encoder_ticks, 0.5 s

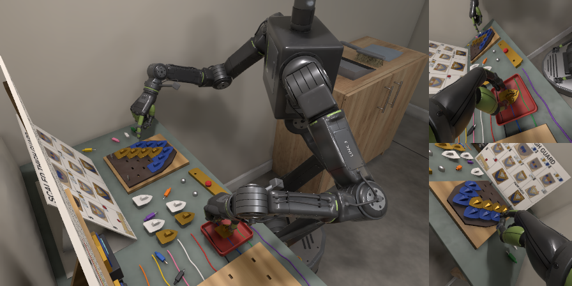R joints 41 15 -31 83 53 -74 -28, 552 -42 52, 5 9 -99, 51 85 10, 0, tips 33 78 94, 29 110 121, 5 40 64, -10 37 59, -22 38 55. L joints -32 44 44 117 88 -87 -58, 265 413 51, 0 0 -100, -59 81 0, 29, tips 15 -25 124, 24 -68 126, 7 -69 125, -10 -40 66, -22 -39 59. Torso joints 406. Base. Camera 293 935 753, 0 -78 -63, -100 2 -2
2515,2215,1691,2997,2651,1211,1733,0,33,78,94,29,110,121,5,40,64,-10,37,59,-22,38,55,1678,2551,2547,3375,3055,1053,1393,29,15,-25,124,24,-68,126,7,-69,125,-10,-40,66,-22,-39,59,406,0,0,2048

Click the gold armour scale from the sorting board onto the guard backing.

2515,2215,1691,2997,2651,1211,1733,0,33,78,94,29,109,121,5,40,64,-10,37,59,-22,38,55,1724,2658,2596,3152,3147,961,1286,21,16,-27,124,24,-66,125,6,-66,125,-10,-40,65,-21,-39,59,406,0,0,2048
